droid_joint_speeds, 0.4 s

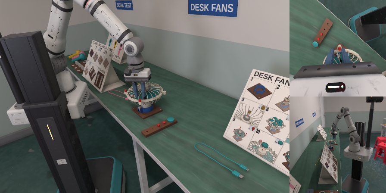R joints 116 27 111 0 42 -97, -154 -444 157, -1 0 -100, 32 95 -1, 24. Torso joints 523. Base. Camera -1034 -479 603, 89 2 -46, -4 -99 -11

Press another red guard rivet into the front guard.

[0.05, 0.21, -0.24, 0.00, 0.02, 0.58, 0.78, 0.000, 0.000, 0.000, 0.000]
